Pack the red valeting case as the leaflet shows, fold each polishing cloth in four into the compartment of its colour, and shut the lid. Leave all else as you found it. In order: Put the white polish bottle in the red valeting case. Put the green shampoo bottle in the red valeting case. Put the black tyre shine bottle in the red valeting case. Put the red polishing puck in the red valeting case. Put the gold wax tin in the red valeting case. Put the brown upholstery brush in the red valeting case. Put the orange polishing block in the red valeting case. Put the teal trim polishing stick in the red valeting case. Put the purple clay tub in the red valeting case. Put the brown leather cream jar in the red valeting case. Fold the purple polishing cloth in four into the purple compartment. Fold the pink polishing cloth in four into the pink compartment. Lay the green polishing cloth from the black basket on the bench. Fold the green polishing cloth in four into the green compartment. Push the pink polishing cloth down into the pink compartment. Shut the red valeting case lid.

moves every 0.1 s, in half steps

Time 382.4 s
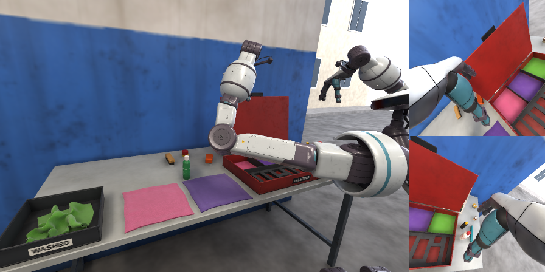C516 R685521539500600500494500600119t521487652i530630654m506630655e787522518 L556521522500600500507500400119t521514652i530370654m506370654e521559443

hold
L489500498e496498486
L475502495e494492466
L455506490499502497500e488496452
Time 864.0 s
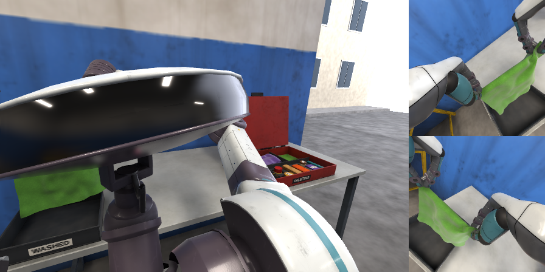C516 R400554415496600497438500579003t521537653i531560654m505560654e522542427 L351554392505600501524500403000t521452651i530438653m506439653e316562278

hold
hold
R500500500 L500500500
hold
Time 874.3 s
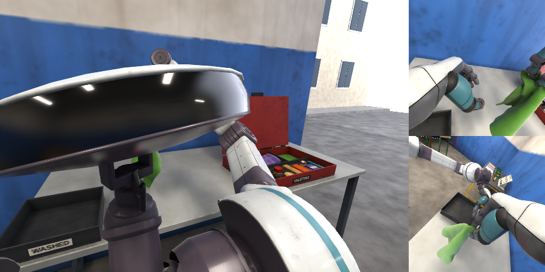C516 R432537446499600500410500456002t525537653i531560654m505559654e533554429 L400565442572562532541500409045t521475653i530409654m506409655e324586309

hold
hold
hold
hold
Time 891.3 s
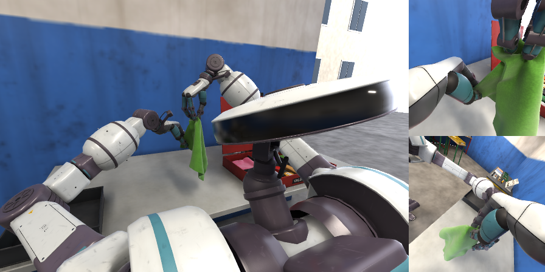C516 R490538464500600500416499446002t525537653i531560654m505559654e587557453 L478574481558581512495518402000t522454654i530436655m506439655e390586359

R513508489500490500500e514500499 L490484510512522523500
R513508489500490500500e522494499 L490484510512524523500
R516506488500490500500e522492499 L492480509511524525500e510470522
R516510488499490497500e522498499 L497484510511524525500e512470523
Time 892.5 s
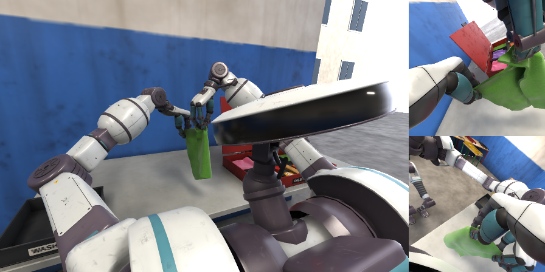C516 R499547457500600500430499429002t524537653i531560654m506559653e597561453 L478565487515598516435522427000t522453654i530436655m506440655e401570373

R516516488500490500500e525496496 L518486508512522523500
R514518487498492499500e523500497 L519486506510522522500
R514518487499492497500e517504498 L519490506509520521500
R513518489499492497500 L518488508509520521500
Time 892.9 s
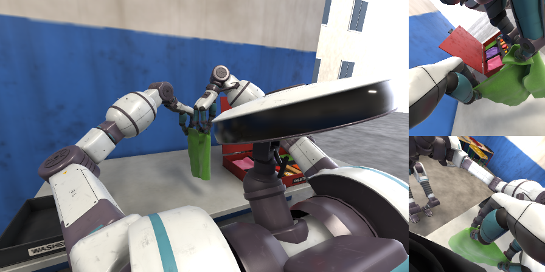C516 R502551454500600500434500425002t523537653i531560654m506559653e602561452 L482562488502597522422515440000t522453654i530436655m506440655e405564377

R513518489500492500500 L519490506510518519500
R512518491500494500500 L520490505509516517500
R512516491498494499500 L520492502509516517500
R511516493498494499500 L517492503507514516500
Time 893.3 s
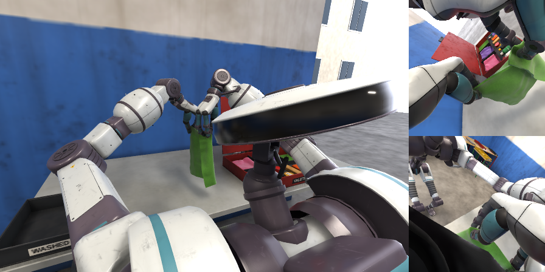C516 R504555453500600500438500421002t523537653i531560654m506559653e604564452 L486560489492595529413508451000t522453654i530436655m506440655e409561381

R508514493498494499500 L514492503506512513500
R507514492 L514494503505512512500
R506510494500498500500 L511496502504510509500
R506508494500498500500 L508496502503506506500
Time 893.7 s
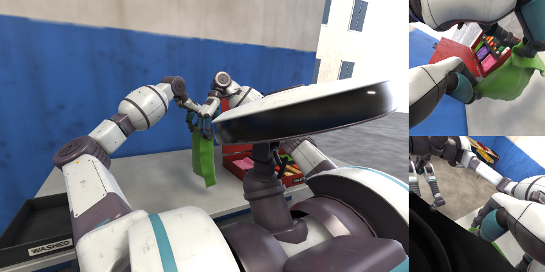C516 R506557452500600500440500420002t522537653i531560654m506559653e605566452 L488559489487593533409503458000t522453654i530436655m506440655e412558383

R503506495 L503498502502504504500
R502504497498498499500 L501498503501502503500
R501502498
hold
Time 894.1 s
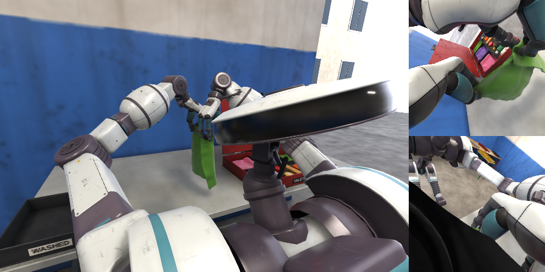C516 R506558451500600500442499419002t521536653i530560654m506559653e605566452 L489558490486593534408501460000t522453654i530436655m506440655e412558383

hold
hold
hold
hold
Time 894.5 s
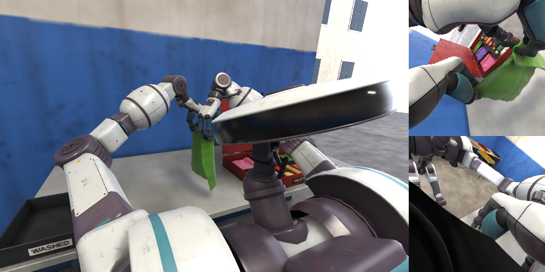C516 R506558451500600499442499419002t521536653i530560654m506559653e605567452 L489558489486593534408501460000t522453654i530436655m506440655e412558383

hold
hold
hold
hold
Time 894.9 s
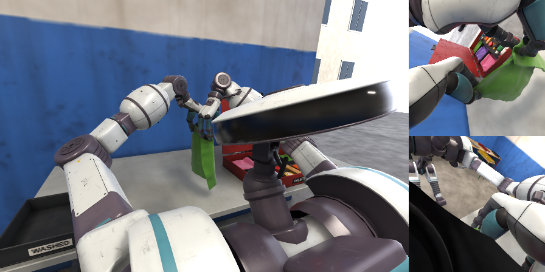C516 R506558451500600499442499419002t521536653i530560654m506559653e605567452 L489558489486593534408501460000t522453654i530436655m506440655e412558383

hold
hold
R506504494 L505504496
R511510488 L511508488e492500493
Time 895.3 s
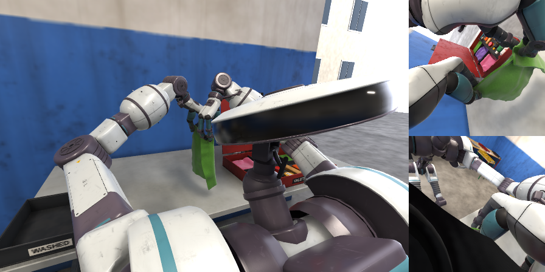C516 R507558451500600499442500419002t521536653i530560654m506559653e606567452 L490559489486593534408501460000t522453654i530436655m506440655e412558383

R517516482 L518516480
R523520481 L523520476
R526526483e537514491 L524530479500500500500
R524534486 L525534484
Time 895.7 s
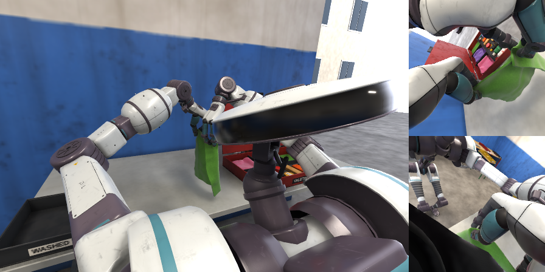C516 R511563447500600500441500419002t522537653i530560654m505559653e612570450 L495564484486593535408501460000t522453654i530436655m506440655e411559382

R519540495 L519540495
R513544505 L513544505
R503542518 L502542520
R496536528 L495538529
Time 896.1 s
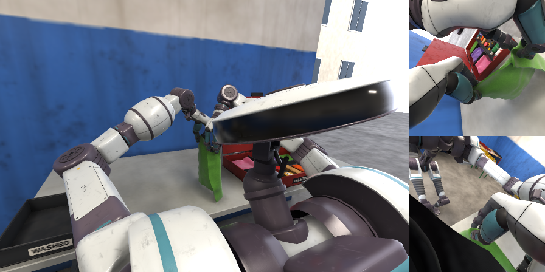C516 R513572449500600499441499419002t521537653i530560654m505559653e616575449 L497572486486593535408501460000t522453654i530436655m506440655e411564383

R488532532 L487532534
R481528533501500498500e486504504 L481528533501500498500e504512505
R471522530 L473522531e498510499
R464516526 L463518527501500498500e495512497
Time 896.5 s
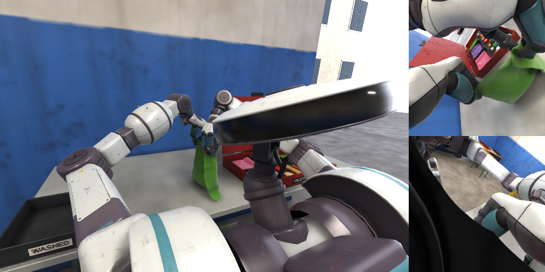C516 R510577455500600499441500419002t522537653i530560654m505559653e613576450 L493577492486593535408501460000t522453654i530436655m506440655e412567384

R461514524 L459516523499500497500e494514494
R459516520 L459518520499500497500e492514491
R457518515501500498500 L459518516502500497500
R457522510 L459520511502500497500
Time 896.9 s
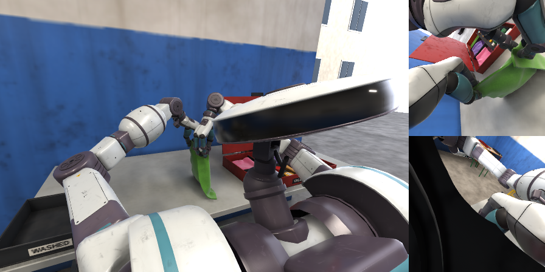C516 R500581460502600499441500419002t522537653i530560654m505559653e605577451 L484581497489593535408504460000t522453654i530436655m506440655e410570382

R458522506503500499500 L458522506500500496500
R457522503503500499500 L457524503
R456522500 L456522500500500496500
R457522498501500498500 L456522500500500496500
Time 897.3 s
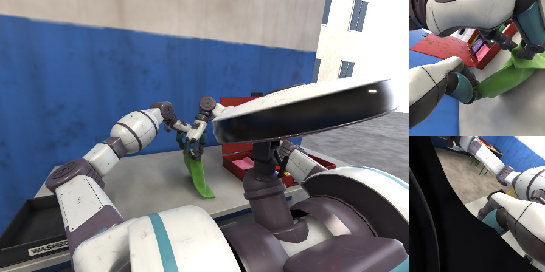C516 R491586460502600500442501419002t522537653i530560654m505559653e597578452 L475586497492593535409507460000t522453654i530436655m506440655e407575379

R456522496 L457524498500500496500
R458524497501500498500 L457524498500500496500
R459524495502502497500 L458524497500500496500
R459526495e471500502 L461524496501500494500e480518479
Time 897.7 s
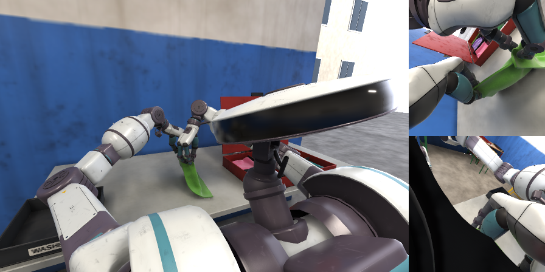C516 R484591460504600501441503419002t522537653i530560654m505559653e590580453 L467591497495593535409510460000t522453654i530436655m506440655e403580375

R458526492503500499500 L459526495501500494500
R458526492503500499500 L457528494500500493500
R458526492501500498500 L459528495500500493500
R461528491501500498500 L460528493501500494500
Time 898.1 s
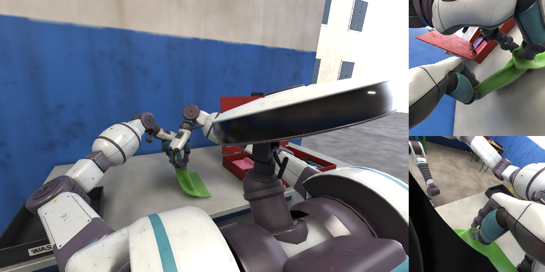C516 R474597458506600502441505419002t522536653i530560654m505559653e583581453 L458597495500593536410515460000t522453654i530436655m506440655e399585370

R462528490502500497500 L461528491501500494500
R460528489 L461526491499500495500
R460528489501500498500 L461528491499500495500
R460530489501500498500 L463528492500502493500e487518479
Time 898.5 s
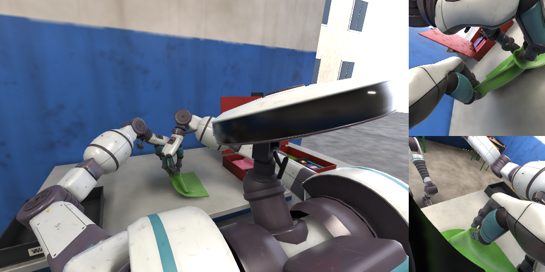C516 R466603456508600503442507419002t522536653i530560654m505559653e576583452 L450603493504593536410519460000t522453654i530436655m506440655e396590365

R461528491502500497500e470502496 L460530493501502491500e488518477
R460528489502500497500e468500495 L461530491501500491500
R460526489 L462528490500500493500
R461530487501500498500 L462530490501500494500
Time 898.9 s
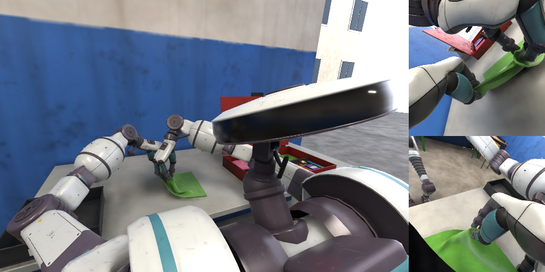C516 R458609454510599503442508419002t522536653i530560654m505559653e569584452 L442609491509593536411524461000t522453654i530436655m506440655e394595360

R462528490502500497500 L461526491502500492500
R461526487502500497500 L461528491501500491500
R461526487502500497500 L460526489500502493500
R461526487 L459526488500502493500
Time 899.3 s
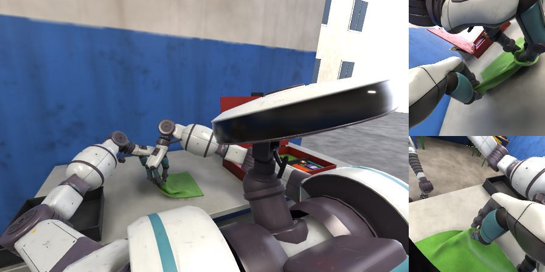C516 R452614452512599504442511419002t522536653i530560654m506559653e561586450 L435614490514592537412529461000t522453654i530436655m506440655e392600356

R461526487502500497500 L459526488500500493500
R460526486e466500492 L460528489500500493500
R460526486504500498500 L459526488500502493500
R460524486 L459522488500502493500e495510485
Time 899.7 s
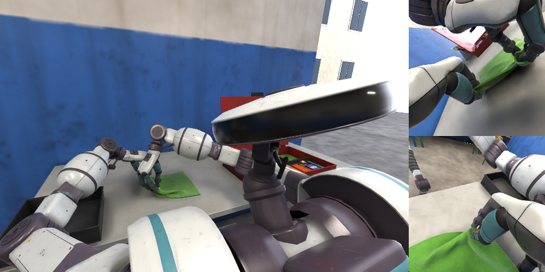C516 R442620450515599506443513419002t522536653i530559654m506559653e553586448 L425620487520591537414535462000t522453654i530436655m506440655e391604352

R462520485501500498500 L460518489501500494500e495506485
R465518485501500498500 L463516488500500496500e496506486
R467514486 L469514489500502496500e496506491
R473512487 L475514491
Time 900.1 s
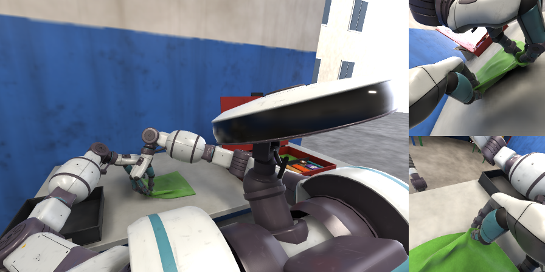C516 R435624447516599506443514419002t521536653i530559654m506559653e546587446 L418624484524590537415538463000t522453654i530436655m506440655e390606350

R480506491 L481510494
R486502492 L486504497500500500500
hold
R497502498
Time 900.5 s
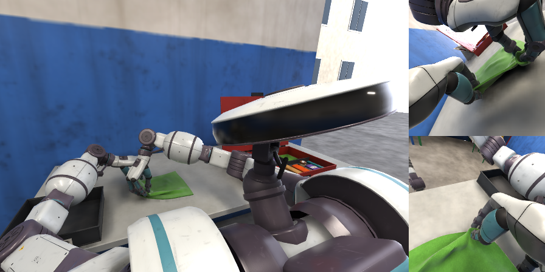C516 R433625446515599507443514419002t521536653i530559654m506559653e543587445 L416625483524590537415538463000t522453654i530436655m506440655e389606348

hold
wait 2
R499498497i499492497m501497499 L500498500m500505497
Rt501508497i499503500m500507501 L498496499t501494497i499503499m500495500
R497498494t500493500i499519503m500524503 L494494499499500502500t500514500i500482501m499477501
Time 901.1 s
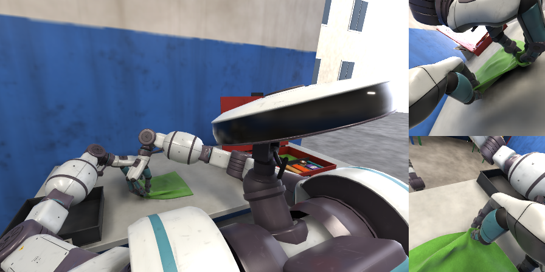C516 R433625446515599507443514419003t521536653i530560654m506560654e543587445 L415624483524590537415538463000t521453654i530436655m506439654e389606348

R494498490t500482500i500537501m500538503 L492494498498500503500t500529500i499469500m500463503
R493494484t500479501i500534500m500528500 L487492495498500503500t500530500i500468498m500470501
R494490483t500485500i500521499m500514498 L483490493498500503500t500520500i500480499m501486499
R496482484t500495500i500508499m500506498 L483482493497500505500t500506500i500492499m500494498
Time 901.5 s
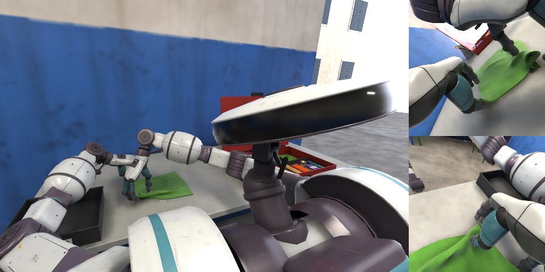C516 R431624443515599507443514419056t521519654i530596655m506594655e542587444 L413623482522591536415536462057t521482653i530404655m506405656e389604348

R500474488501502498500 L488476493497500505500t500501500
R512460500500510500500 L493472496496494502500t500499500
R524448511501520503500e537474516 L496470495497486498500
R535446523501528503500 L500466496496480495500
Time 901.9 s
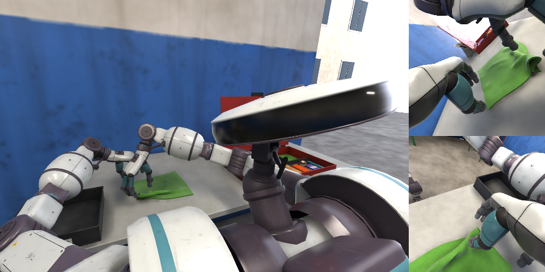C516 R433616443516599506437515424060t521518654i530598655m506598654e545584446 L410618481519592535416534457060t521482653i530402655m506402655e387601347

R540452527501532503500 L503462495495476493500
R541466528501534503500 L502468492495476493500
R540474527500536504500 L501474494495476493500
R540482527500536504500 L504480493494476494500e481484473
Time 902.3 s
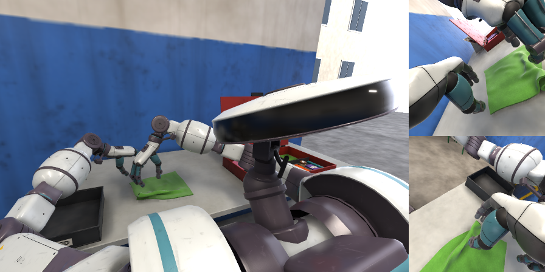C516 R442608448515599503420514442060t521518654i530598655m506598654e559581450 L411610479517592534427535442060t521482653i530402655m506402655e383599341

R542484527501536503500e570492515 L508482493493476496500
R542484527502536504500 L509484492492474498500
R541484528502534504500 L510486490492474498500
R542488531500534504500 L510486490492476498500
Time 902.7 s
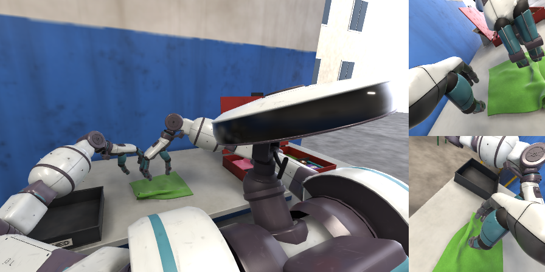C516 R451604454513599501407512465060t521518654i530598655m506598654e573580453 L412607478513594531440533427060t521482653i530402655m506402655e380595336

R542490531500536504500 L510486490492476498500
R540492530501536503500 L513488489492476498500
R539492529502534504500 L516490488492476498500
R537494528502534504500e556490500 L516490488491474499500
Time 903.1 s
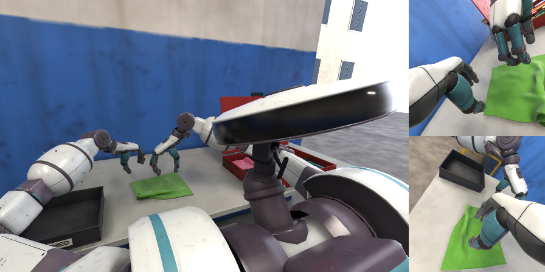C516 R459602460510600499401510491060t521518654i530598655m506598654e586580453 L415605475509596528455529416060t521482653i530402655m506402655e378592333

R536496530501536503500e554490499 L516490488491474499500
R534496529501536503500e548492497 L516492488492476498500
R531500527502534504500e543496497 L514496487492476498500
R525502526502534504500 L514494487491476499500
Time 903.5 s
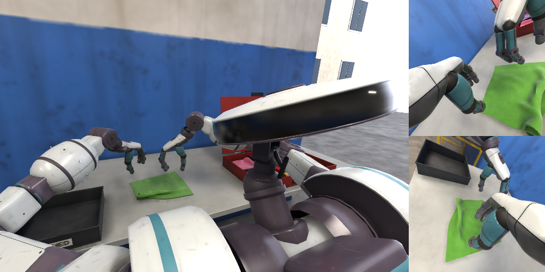C516 R466602466507600497402507517060t521518654i530598655m506598654e596578453 L418603472506597523472524407060t521482653i530402655m506402655e376588331

R523502525502536504500 L516496488491476499500
R521502524502536504500 L518498489492476498500e500484504
R521504524501534503500 L516502488492476498500e500484504
R519506523501534503500 L513500489491474499500
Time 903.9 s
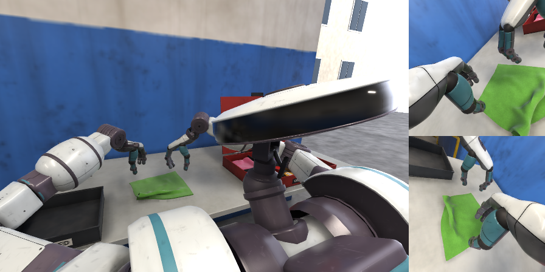C516 R471602471503600497409504542060t521518654i530598655m506598654e602578452 L421603470504598518489518402060t521482653i530402655m506402655e376585332

R517508523502536504500 L515506490489474498500
R516508525503536502500 L515504490489476498500
R515508527503534502500 L515506490491476499500
R513508526502534504500 L515506490491476499500
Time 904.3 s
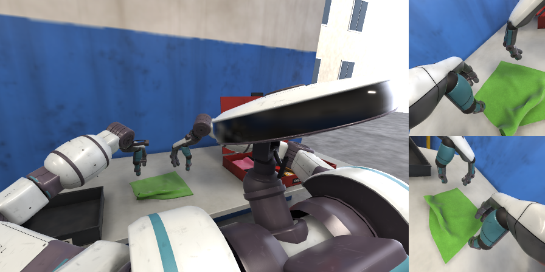C516 R474604477500600497423502564060t521518654i530598655m506598654e605578451 L424604467502599511508511401060t521482653i530402655m506402655e377584335

R513512526501536503500e505498499 L516510488491476499500
R511514525501534503500e503496499 L516510488491476499500
R510512522503530502500 L515512490492478498500
R508512518503526502500 L511510493494482499500
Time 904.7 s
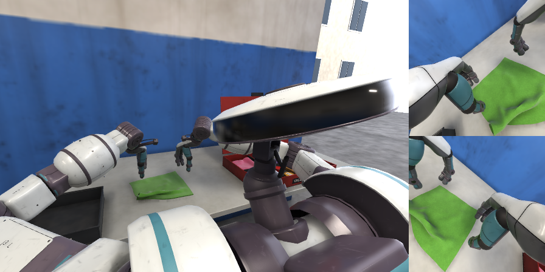C516 R476606482497600498441500581060t521518654i530598655m506598654e606578451 L427606465502600506525505403060t521482653i530402655m506402655e379583338

R504508516502522501500 L510508494494486499500
R503506511500516500500 L507506495496488500500
R502504508502512501500 L506506497497492501500
L504504498497496501500
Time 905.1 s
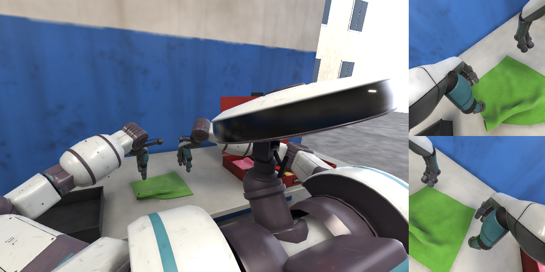C516 R477608485496600499453499588060t521518654i530598655m506598654e605579451 L429608464502600503534502406060t521482653i530402655m506402655e380584340

R500502500
hold
hold
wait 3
R498500499
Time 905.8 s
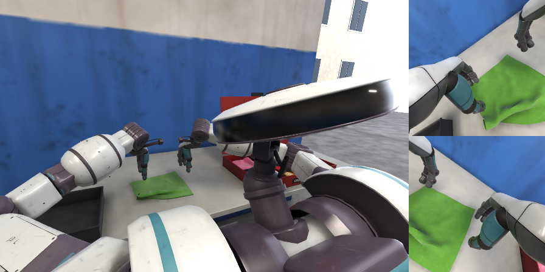C516 R477608485496600500453498588060t521518654i530598655m506598654e605580451 L429608463502600502534501406060t521482653i530402655m506402655e380583341

hold
hold
hold
L508500498500502500500t500503500i500497500m500497500
L516502496500506500500
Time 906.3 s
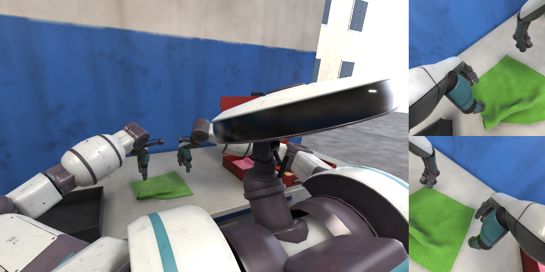C516 R477608485496600500453498588060t521518654i530598655m506598654e605580451 L430608463502600502533501406062t521483654i530401655m506401655e380583341

L525504493500508500500i500497500
L532506493500510500500
L538510490500514500500e499500502
L541514489499516502500
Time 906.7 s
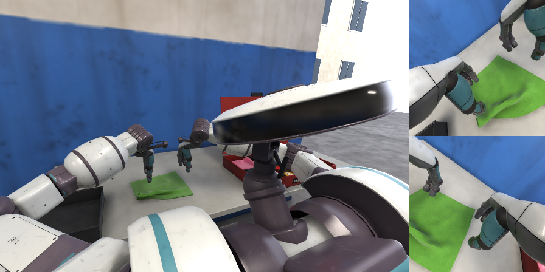C516 R477608485496600500453498588060t521518654i530598655m506598654e605580451 L437610461502600502525501403066t521485653i530399655m506399655e380584341

L539518488499516502500
L538522490500518500500
L534530489500516500500
L531534490500514500500
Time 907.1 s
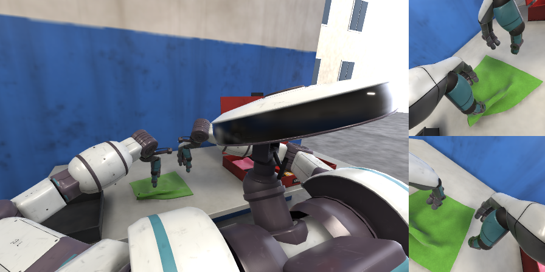C516 R477608485496600500453498588060t521518654i530598655m506598654e605580451 L445615459501600502513502401066t521485653i530399655m506399655e380587341

L525538493500508500500
L516540496
L509540496
L504536498e499512490
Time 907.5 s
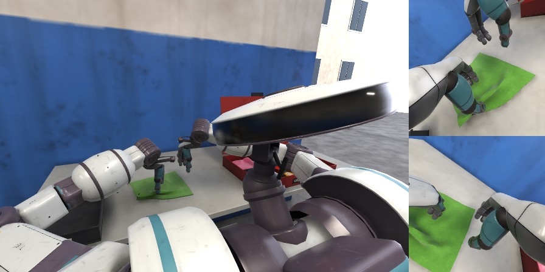C516 R477608485496600500453498588060t521518654i530598655m506598654e605580451 L448623458501600502511501401066t521485653i530399655m506399655e381591341

L498530499
L498522499
hold
L500504500
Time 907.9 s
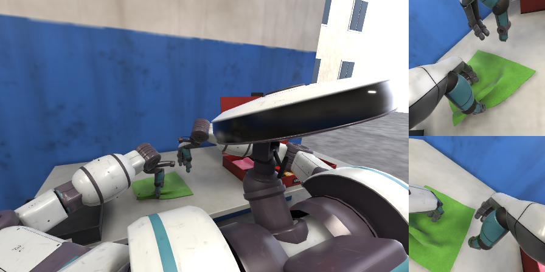C516 R477608485496600500453498588060t521518654i530598655m506598654e605580451 L448627458501600502511502401066t521485653i530399655m506399655e381593340

hold
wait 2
L500504500
L500508500
L500510500
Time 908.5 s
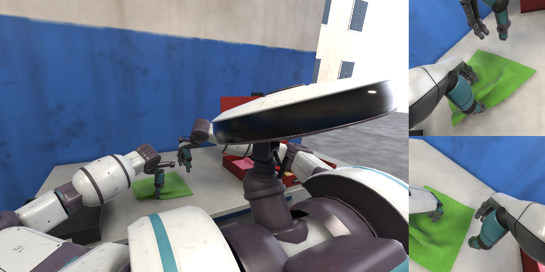C516 R477608485496600500453498588060t521518654i530598655m506598654e605580451 L448628458501600502511501401066t521485653i530399655m506399655e381593339

L500508500
L500506500
R500500500
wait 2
Lt500504500i500497500m500496500
L499506497t500508499i500493500m501492499
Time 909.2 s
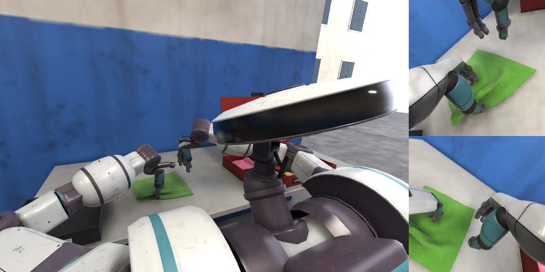C516 R477608485496600500453498588060t521518654i530598655m506598654e605580451 L448628458501600501511501401066t521485653i530399655m506399655e381593339

L499504495t500513499i500490500m501487499
L501504491t500517499i500489500m501484499
L501504491t501519499i500489500m500482499
L499504490t501519498i500489500m500482499
